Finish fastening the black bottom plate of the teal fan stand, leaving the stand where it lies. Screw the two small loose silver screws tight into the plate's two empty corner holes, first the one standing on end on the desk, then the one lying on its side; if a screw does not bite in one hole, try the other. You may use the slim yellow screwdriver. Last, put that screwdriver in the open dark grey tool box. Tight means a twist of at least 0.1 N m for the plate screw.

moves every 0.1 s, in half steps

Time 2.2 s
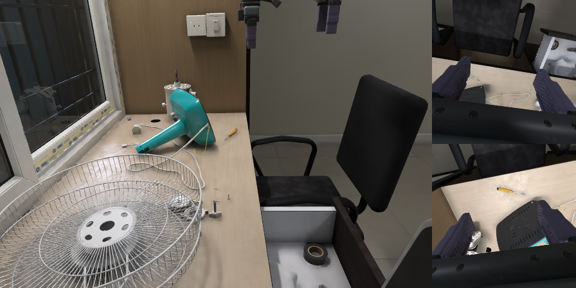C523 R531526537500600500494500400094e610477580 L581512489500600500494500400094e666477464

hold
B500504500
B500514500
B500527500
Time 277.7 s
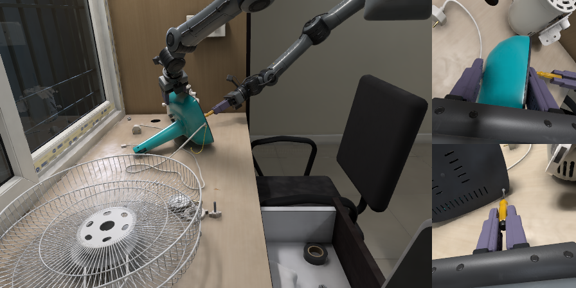C523 R495595567416540462473530592012e612519601 L457572540490576564585474545060e523482459

R499504494406546458500
R499504496404546458500
R497504496404544458500
R497504496406544458500
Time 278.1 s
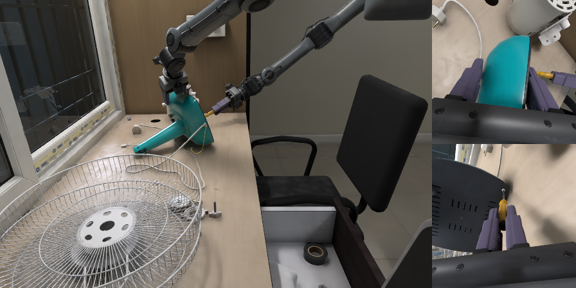C523 R495595567417539461512581557012e615523600 L457572540489576564585474545060e523483459

R497504496406546458500
R497504496406546458500
R497506496406546458500
R498506498404546458500
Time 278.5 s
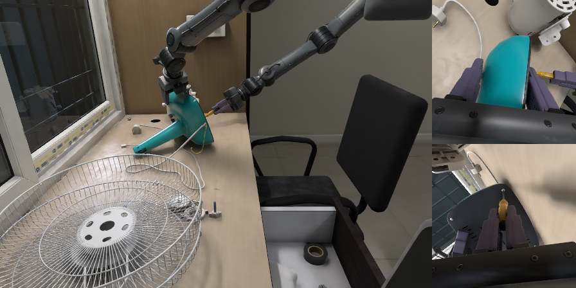C523 R495595567416538461547586483012e618528597 L457572540489576564585474546060e523483459

R497506496404546458500
R497504496406546458500
R497504496406544458500
R498506498406544458500
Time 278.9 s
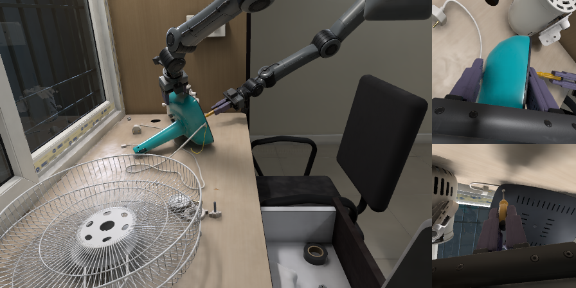C523 R495595567415537462548524416012e620531591 L457572540489576564585474546060e523483458

R498506498406546458500
R500506498406546458500
R500506498406546458500
R498506498404544458500
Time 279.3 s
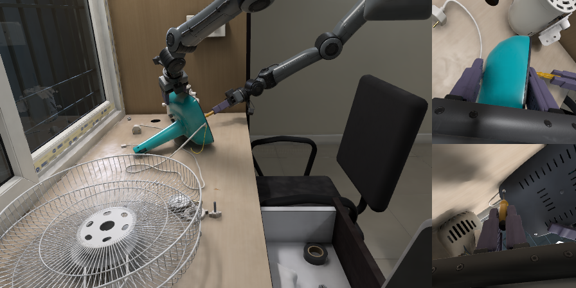C523 R495595567415537464514449415012e620533585 L457572540489576564585474546060e523483458

R498506498404544458500
R500506498406546458500
R499506496406546458500
R500506498406546458500
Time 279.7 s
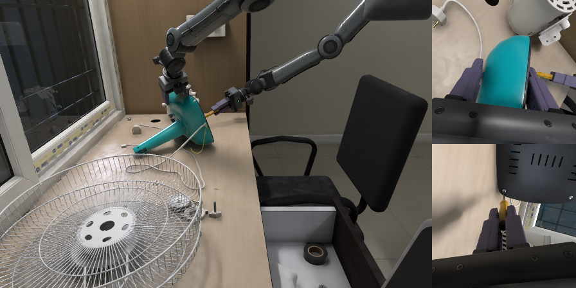C523 R495595567415538464471409472012e619533579 L457572540489576564585474546060e523483459

R500506498406546458500e494494485
R500506498406546458500e495496495
R498506498406544458500e492494499
R498506498413542461500e492496499
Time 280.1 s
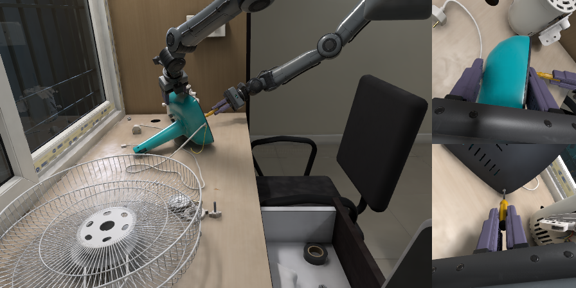C523 R495595567415539464447430547012e618532578 L457572540489576564585474546060e523483459

R500506498445528474500
hold
hold
hold
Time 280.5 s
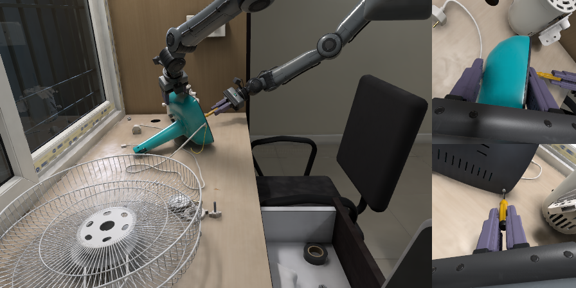C523 R495595567415539464447449568012e618532577 L457572540489576564585474546060e523483458

hold
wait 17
R504504499512496502500
R508502501526490508500
R513500504547480517500
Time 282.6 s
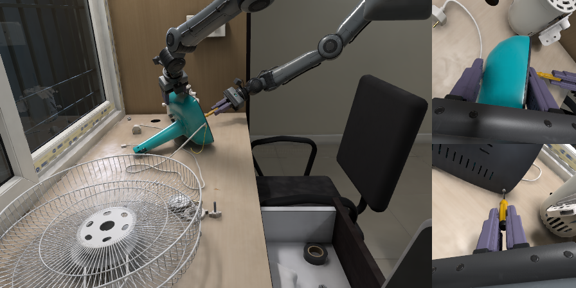C523 R495595567415540465447442561012e620533577 L457572540489576564585474546060e523483458

R517498507567470526500
R513498508580462532500
R507500503589458537500
R504500501591458538500
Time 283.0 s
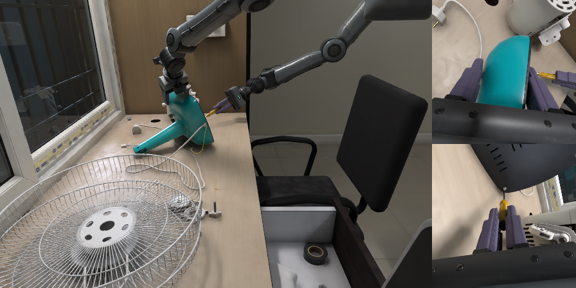C523 R496595568415540465457410502012e624536582 L457572540489576564585474545060e523483458

R504500501591458538500
R506502501593458538500
R505502503593456538500
R504502501593456538500e496486539
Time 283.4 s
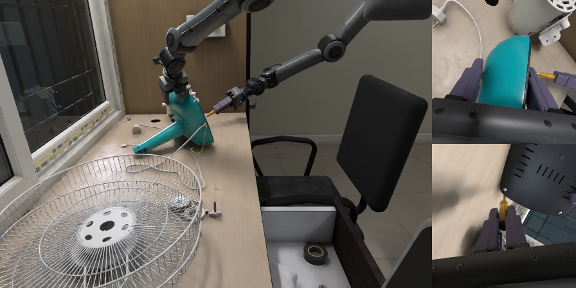C523 R496595568414538465490422439012e624535589 L457572540489576564585474545060e523483458

R504502501593458538500
R506502501591458538500
R506500499591456538500
R504502501593458538500
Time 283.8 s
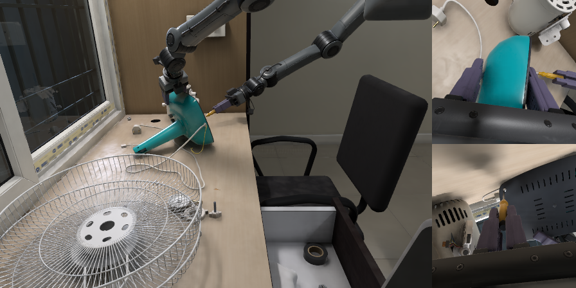C523 R496594568415537464533483407012e623531596 L457572540489576564585474545060e523483458

R504502501593458538500
R506502499593458538500
R506500501591458538500
R506502501591456538500
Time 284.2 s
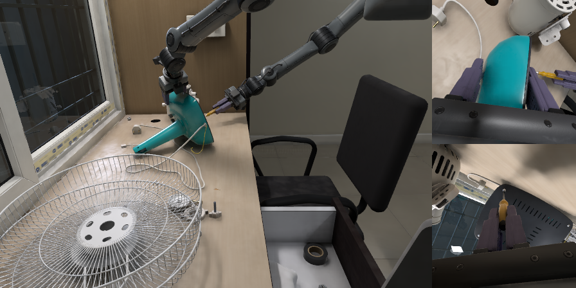C523 R496594568415538462553564445012e620527601 L457572540489576564585474545060e523483458

R506502501593456538500
R504502499593458538500
R506502499591458538500e477472510
R506502497591458540500
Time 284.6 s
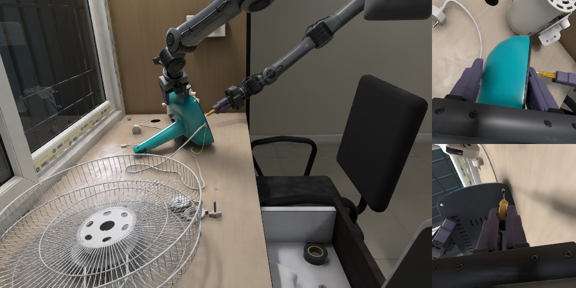C523 R496594568417539462534592519012e616521604 L457572540489576564585474545060e523483458

R504502499591458540500
R506504501593458538500
R506502501593458538500
R506502501593458538500
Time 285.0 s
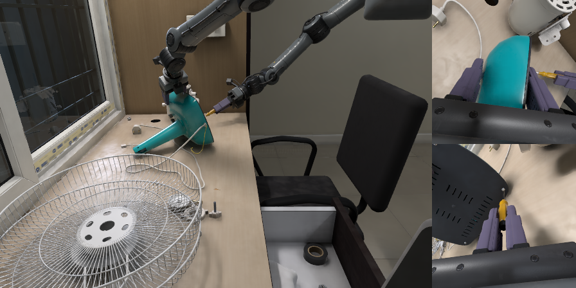C523 R496594568416540463492558581012e611516604 L457572540489576564585474545060e523482459

R506504501593458538500e486484498
R506504501591458538500e496496499
R506502499584460535500e500500500
R504502501554476522500
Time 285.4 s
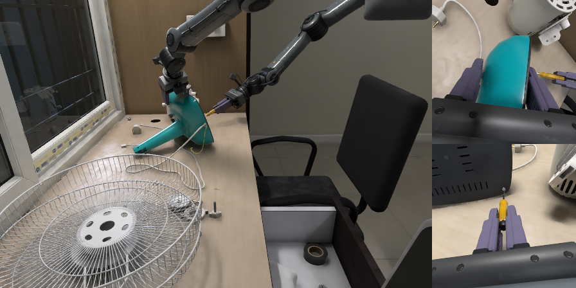C523 R496594568416541464456488589012e609514604 L457572540489576564585474545060e523483458

R504502501519492507500
hold
hold
hold
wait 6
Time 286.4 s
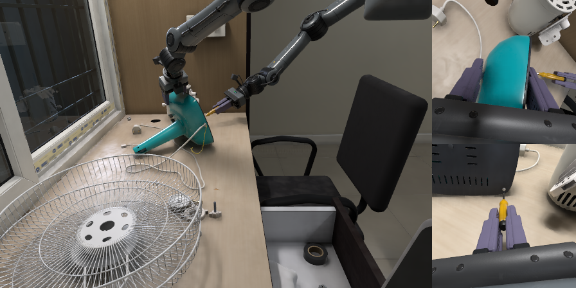C523 R496594568416541464454479586012e609514604 L457572540489576564585474545060e523483458

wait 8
R502504502
R500504500
R500504498
R500504500
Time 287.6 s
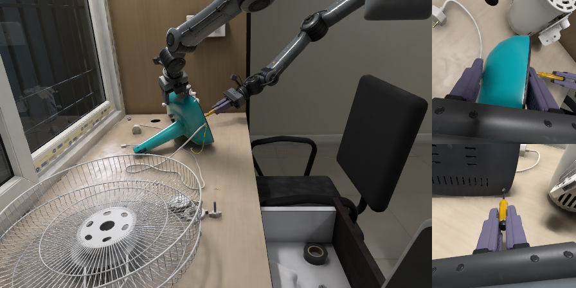C523 R495595567416541464453479586012e609514602 L457572540489576564585474545060e523483458

R500504500
R502504498
R502506498
R499506496
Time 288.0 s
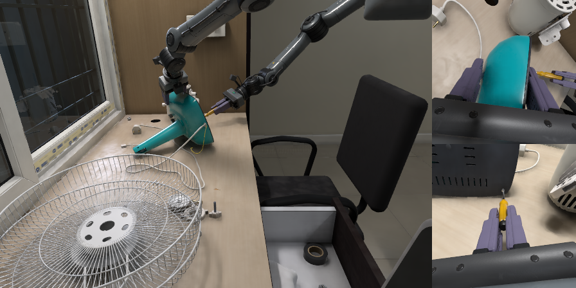C523 R495595567416540464454479586012e609515601 L457572540490576564585474545060e523482459

hold
hold
hold
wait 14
R504502497
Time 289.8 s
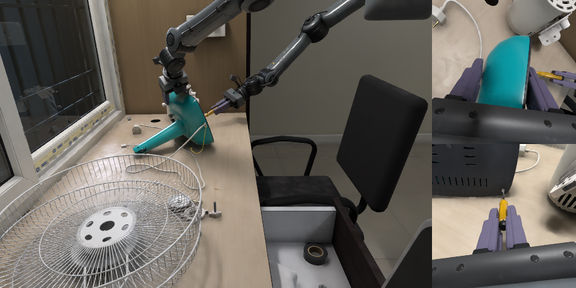C523 R495595567416540464454479586012e609515601 L457572540489576564585474545060e523482459

R508500499
R510500500
hold
R506504501
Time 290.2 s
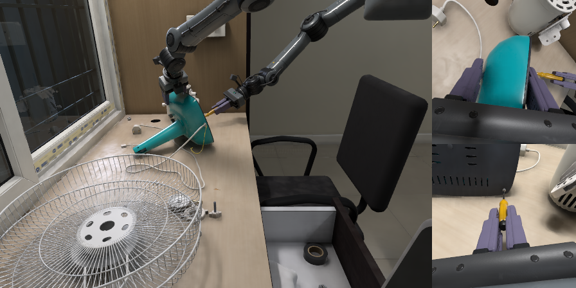C523 R495595567416541464453479586012e609514602 L457572540489576564585474545060e523483458

R502504500
R502504498
R500504498
hold
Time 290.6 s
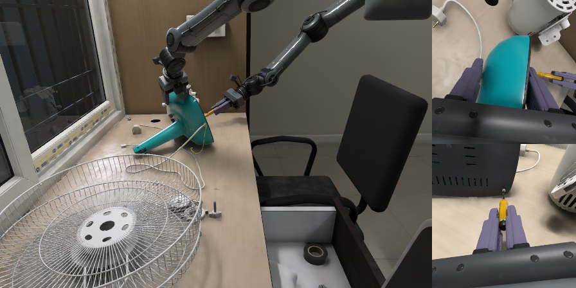C523 R495595567416541464454479586012e608515601 L457572540489576564585474545060e523482458

R502506498
hold
hold
hold
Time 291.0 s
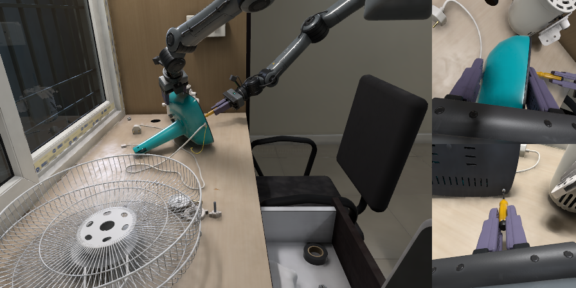C523 R495595567416540464453479586012e609516600 L457572540489576564585474545060e523482459

R500504498
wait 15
R499504496493504495500
R499506496461518482500
R499506496426534467500
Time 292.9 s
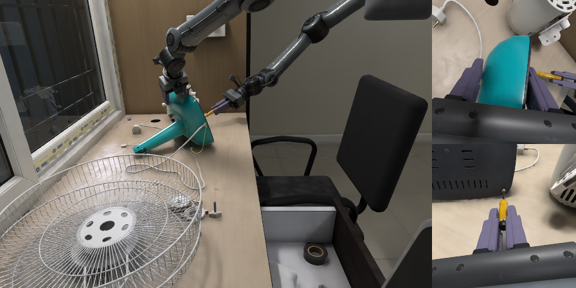C523 R495595567416540464458493590012e609516600 L457572540489576564585474545060e523482459

R499504494409542460500
R499504494406544458500
R499504494406544458500
R499506496404546458500
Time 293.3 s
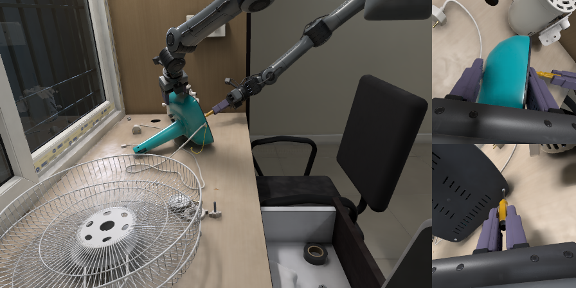C523 R495595567417540462495563577012e613521601 L457572540489576564585474545060e523482459

R499506496404546458500
R497504496406544458500
R497504496406544458500
R497504496404546458500
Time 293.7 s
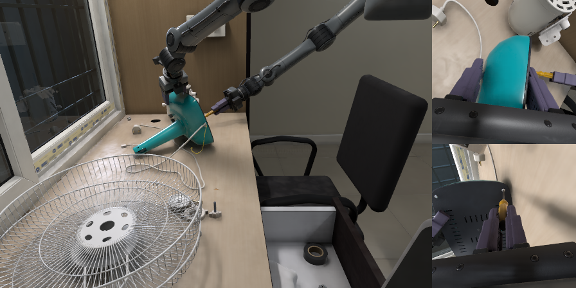C523 R495595567417539461532592522012e617525598 L457572540489576564585474545060e523482459

R497506496404546458500
R497504496406546458500
R497504496406544458500
R497506496406544458500
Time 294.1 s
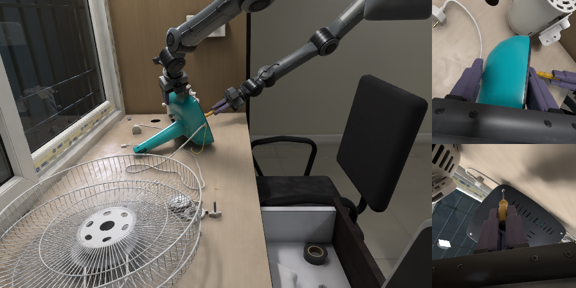C523 R494595567415537461553559439012e619529593 L457572540489576564585474546060e523482459

R499506496406544458500
R499506496406546458500
R499506496404546456500
R499506496404544458500
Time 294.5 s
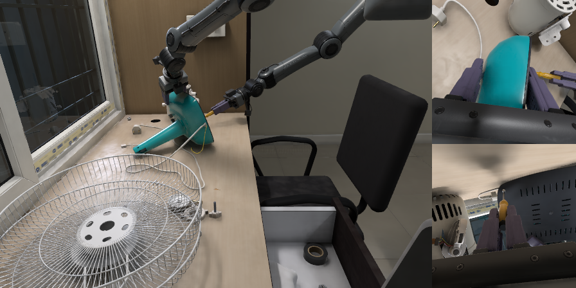C523 R494595567414536463538495408012e620532588 L457572540489576564585474546060e523482459

R499506496406544458500
R499504496406544458500
R500506498404544458500
R500506498404544458500
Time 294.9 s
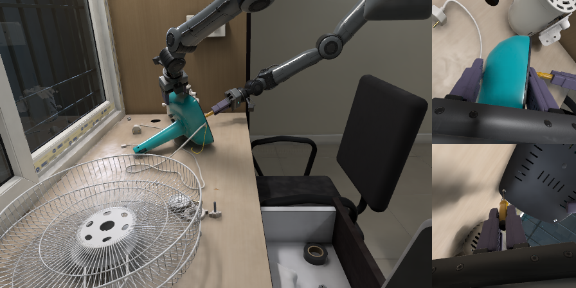C523 R494595567414537464492422438012e619532582 L457572540489576564585474546060e523482459

R499506496406544458500
R499506496406546458500
R499506496404546458500e492496487
R500506498404544458500e494494499
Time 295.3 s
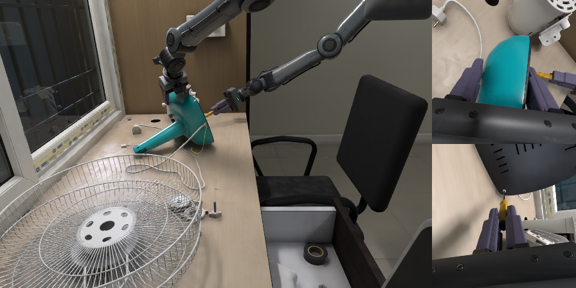C523 R494595567415539465455411511012e619532577 L457572540489576564585474546060e523482459

R498506498406544458500e492494501
R499506496413542459500e494494499
R500506498445528474500
hold
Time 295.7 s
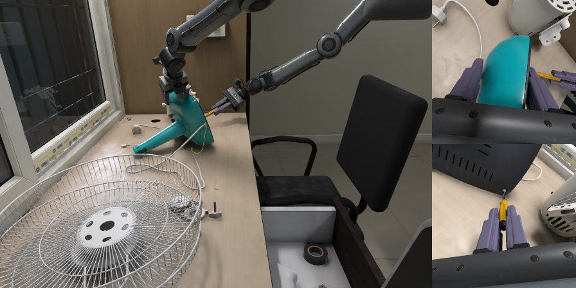C523 R494595567415539464447448568012e618532577 L457572540489576564585474546060e523482459

hold
hold
hold
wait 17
R504504499512496502500
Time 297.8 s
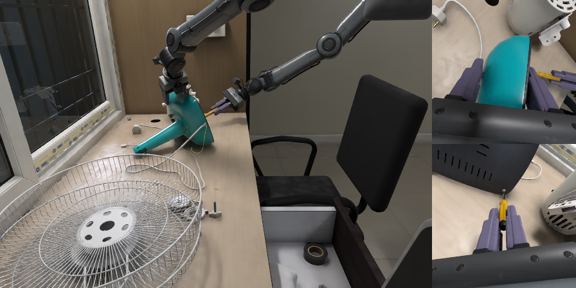C523 R494595567415540464447448568012e618532577 L457572540489576564585474546060e523482459

R508502501526490508500
R513500504547480517500
R517498507567470526500
R513498506580462532500
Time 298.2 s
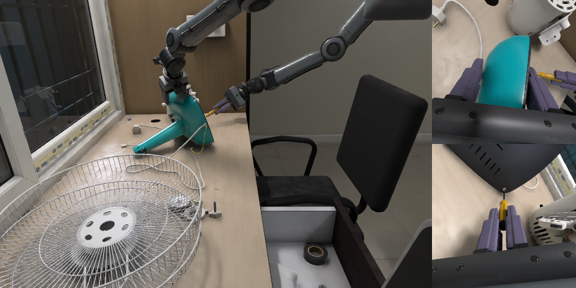C523 R496595567415540466450419530012e622535578 L457572540489576564585474545060e523483458

R509500503589458537500
R504502501591458538500
R506502501593458538500
R505502503593456538500
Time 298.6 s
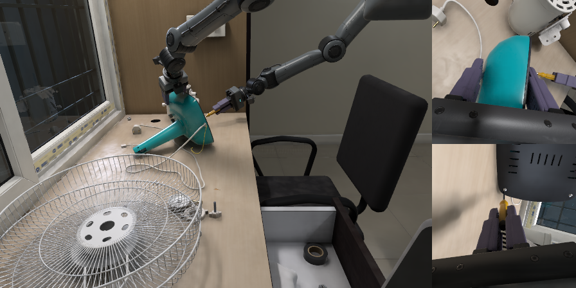C523 R496595567414538465479413455012e624535585 L457572540489576564585474545060e523483459

R505502503593456538500
R505502503593458538500
R506502499591458538500
R506502501591458538500
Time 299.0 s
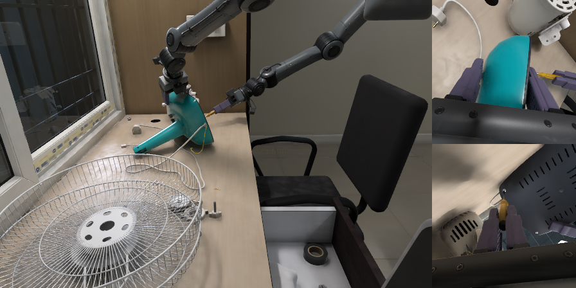C523 R496595568414537464523465409012e623533592 L457572540489576564585474545060e523483459

R505500503593458538500
R504502501593458538500e489480532
R504502499593458538500
R506502501593458538500
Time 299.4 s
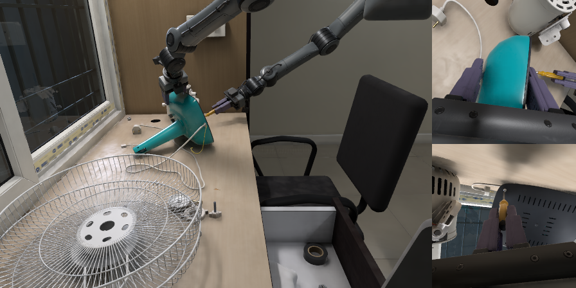C523 R496594568415537463551541424012e621529598 L457572540489576564585474545060e523483458

R508502499591456538500
R506502499591456538500
R504502501593458538500
R506502501593460538500
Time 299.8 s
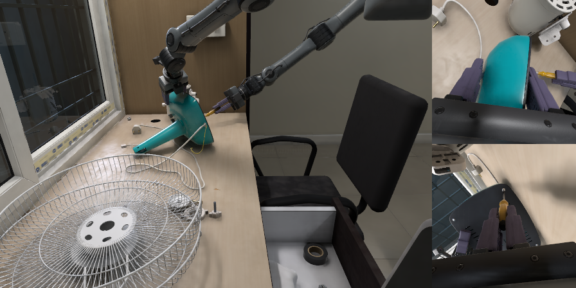C523 R496594568416538461548586481012e617524602 L457572540489576564585474545060e523483458

R506502501591458538500
R506502499591458538500
R504502499593458538500
R506502499593458538500
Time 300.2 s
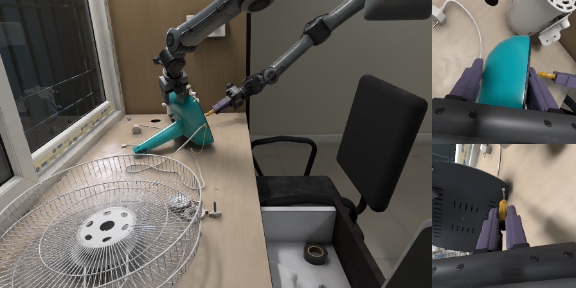C523 R496594568417540462509577563012e613519604 L457572540489576564585474545060e523483458

R506502501591458538500
R506502499591456538500
R504502499593456538500
R504502501593458538500e493494497
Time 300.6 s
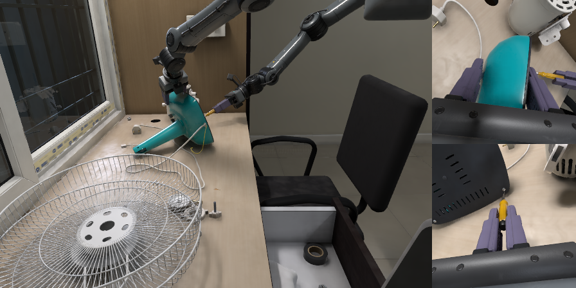C523 R496594567417541463466514593012e609514603 L457572540489576564585474545060e523483458

R506504501587462537500e502504500
R508506501552476522500
R504500499517492507500
R504500501
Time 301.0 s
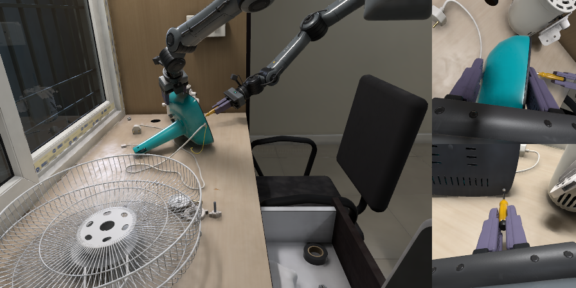C523 R496594567416541465454479586012e609514603 L457572540489576564585474545060e523483458

hold
hold
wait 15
R502502500
R500502498
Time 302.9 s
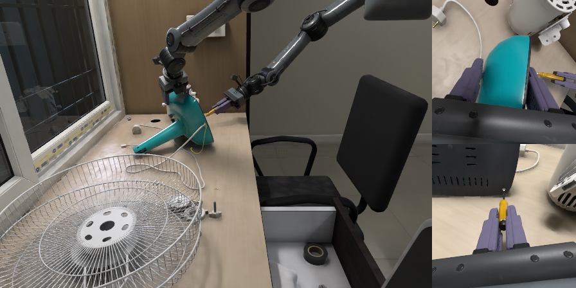C523 R496594567416541465454480586012e609514603 L457572540489576564585474545060e523483458

R500504498
R502504500
R502504500
R502504498
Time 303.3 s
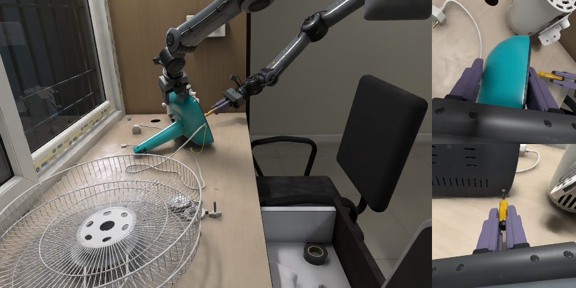C523 R495595567416541465454479586012e608515601 L457572540490576564585474545060e523483458

R499506496
hold
R500504498
hold
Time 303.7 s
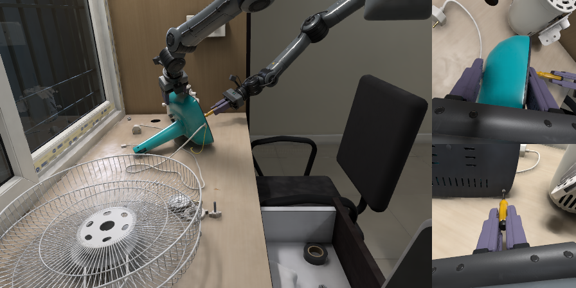C523 R494595567416540464454480586012e608515600 L457572540489576564585474545060e523483459

hold
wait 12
R499504496
R499504496493502495500
R497504496461518482500
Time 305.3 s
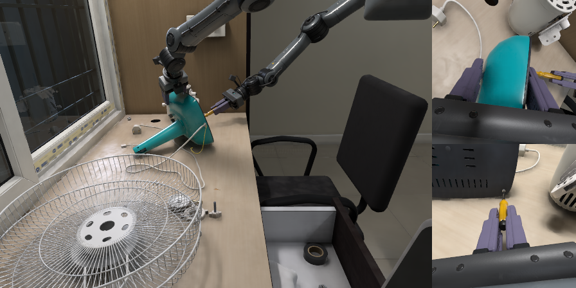C523 R494595567416541464455486588012e608516600 L457572540489576564585474545060e523482459

R497506496426534467500
R499506496409542462500
R499506496406546458500
R499506496406544458500
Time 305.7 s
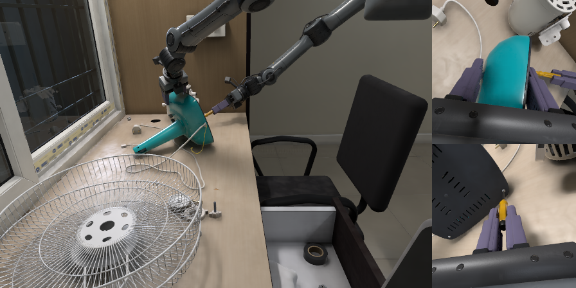C523 R494595567417540462490556582012e612520600 L457572540489576564585474545060e523482459

R499506496404544458500
R499506494404546458500
R499506494406546458500
R499506496406544458500
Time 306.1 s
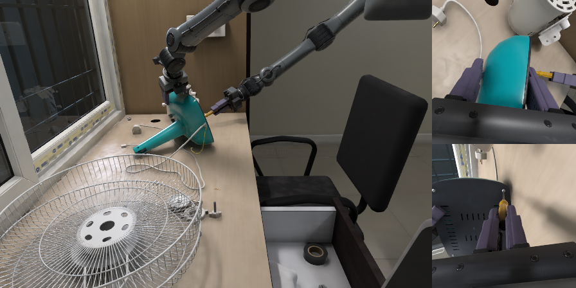C523 R494595567416539461532592522012e616524598 L457572540489576564585474545060e523482459

R499506496404544458500
R499506496404544458500
R499506496406546458500
R499504496406546458500
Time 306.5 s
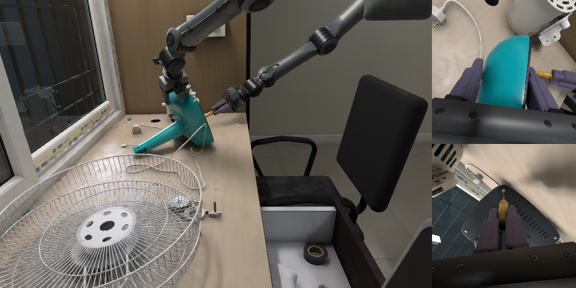C523 R494595567415537462553566447012e618528594 L457572540489576564585474545060e523483459

R499506496406544458500
R499506496404544458500
R499506496404544456500
R499506496406544458500
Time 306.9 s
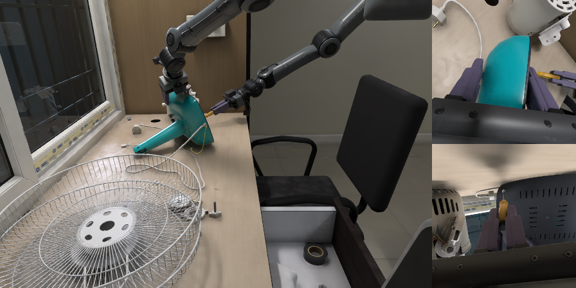C523 R494595567415537463538495408012e619531589 L457572540489576564585474545060e523483459

R499506496406544458500
R499506494404544458500
R499504494404544456500
R499504494406546458500
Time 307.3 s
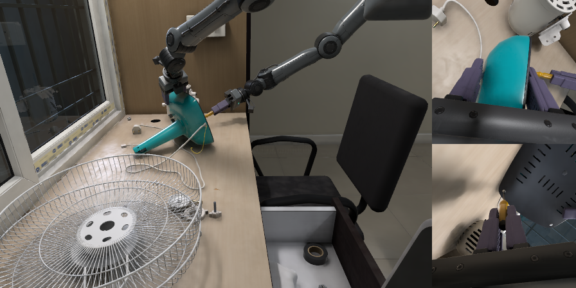C523 R494595567414537464503434425012e619532583 L457572540489576564585474545060e523483459

R499504494406544458500
R499506496404544458500
R499504496404544458500
R499504496406546458500e494496485
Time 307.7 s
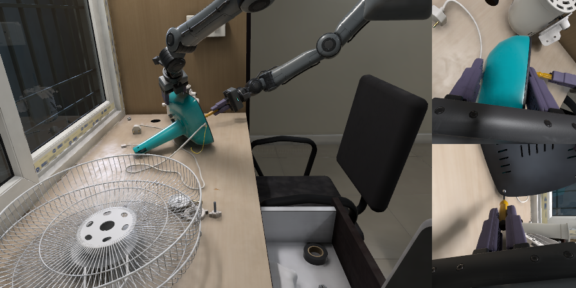C523 R494595567415539465458409501012e618532578 L457572540489576564585474546060e523483459

R499504496406546458500e493496497
R498506498404544458500e492492501
R498506498411542461500e490494500
R499504496445526474500
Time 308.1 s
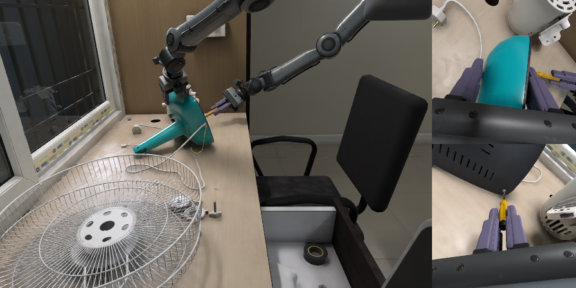C523 R494595567415539464447442562012e618532577 L457572540489576564585474546060e523483459

R499504496482510489500
hold
hold
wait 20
R504504499512496502500
